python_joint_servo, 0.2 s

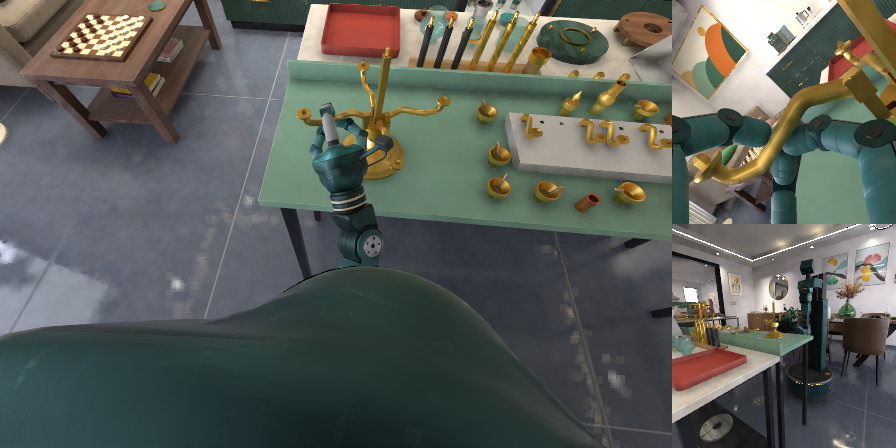R joints -9 -8 129 127 -26 50, 502 146 908, 91 42 9, 19 -21 -96, 7, tips 0 -19 137, 6 4 136, -7 4 134. Torso joints 426. Base. Camera 91 18 1301, 44 13 -89, 28 -96 0
arm.servo_j([-0.156, -0.147, 2.247, 2.218, -0.462, 0.866])
arm.gripper.move(0.007)
arm.move_thumb(0.000, -0.019, 0.137)
arm.move_index(0.006, 0.004, 0.136)
arm.move_middle(-0.007, 0.004, 0.134)
torso.move(0.426)
base.move(0.000, 0.000, 0.000)

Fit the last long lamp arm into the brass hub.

arm.servo_j([-0.166, -0.133, 2.230, 2.227, -0.458, 0.849])
arm.gripper.move(0.000)
arm.move_thumb(0.000, -0.012, 0.133)
arm.move_index(-0.001, -0.001, 0.130)
arm.move_middle(-0.001, 0.001, 0.129)
